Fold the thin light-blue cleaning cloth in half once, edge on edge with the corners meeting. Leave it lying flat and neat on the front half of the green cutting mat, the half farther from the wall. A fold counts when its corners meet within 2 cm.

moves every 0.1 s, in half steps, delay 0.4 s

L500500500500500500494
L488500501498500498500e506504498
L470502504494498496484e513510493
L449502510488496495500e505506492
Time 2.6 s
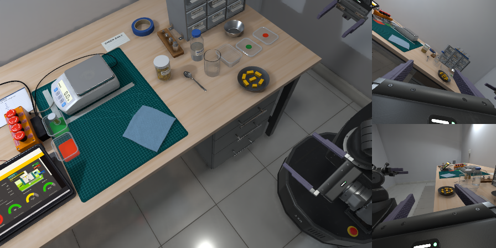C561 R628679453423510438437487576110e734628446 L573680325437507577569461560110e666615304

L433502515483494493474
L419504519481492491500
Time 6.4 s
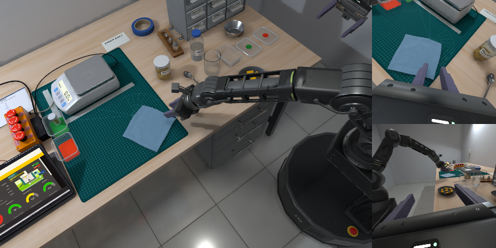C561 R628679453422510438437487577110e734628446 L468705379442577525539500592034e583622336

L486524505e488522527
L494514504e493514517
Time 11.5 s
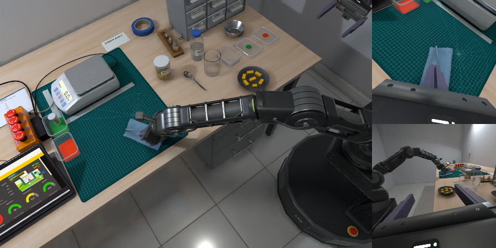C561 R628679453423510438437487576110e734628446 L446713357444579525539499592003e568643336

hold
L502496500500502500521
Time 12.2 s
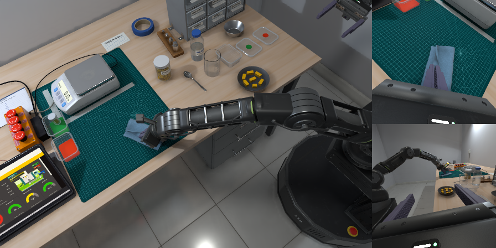C561 R628679453423510438437487576110e734628446 L446715356444579525540500592003e567644336

L502496498500500500504
L501492486
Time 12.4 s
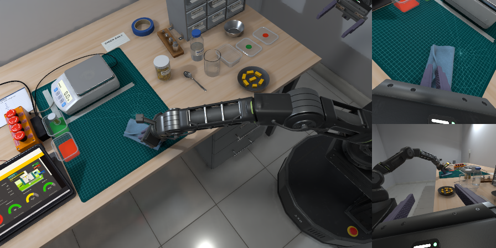C561 R628679453423510438437487576110e734628446 L446715356444579525540499592020e567644336

L504484472500498500509
L517470461
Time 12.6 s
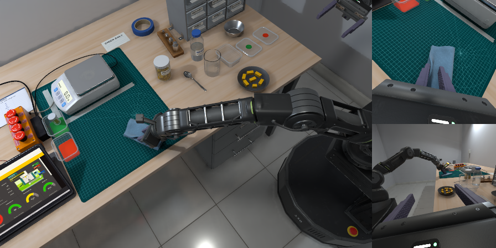C561 R628679453423510438437487576110e734628446 L446715356444579525540499592024e567644336

L533458455500498500511
L551446458
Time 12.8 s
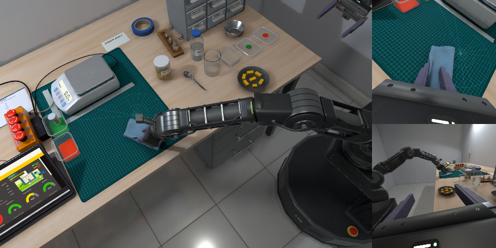C561 R628679453423510438437487576110e734628446 L446715356444579525540499592028e567644336

L565440465500500500512
L574438476
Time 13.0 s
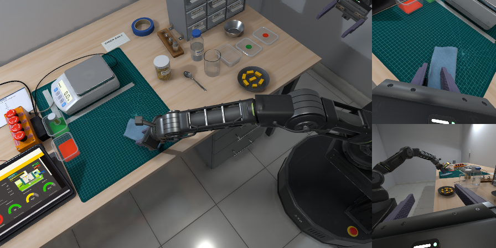C561 R628679453423510438437487576110e734628446 L447712351444579524539499592037e568641334

L579440486500498498503
L579440490
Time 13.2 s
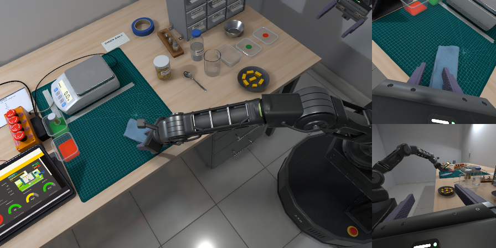C561 R628679453423510437437487576110e734628446 L450708347443579524538500592048e570638332

L578442496
L566450501
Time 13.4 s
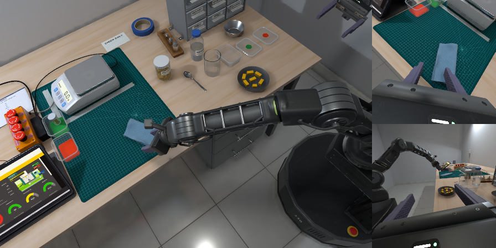C561 R628679453423510437437487576110e734628446 L458701344443578524538500592058e577629329

L552460504500498498500
L530476502
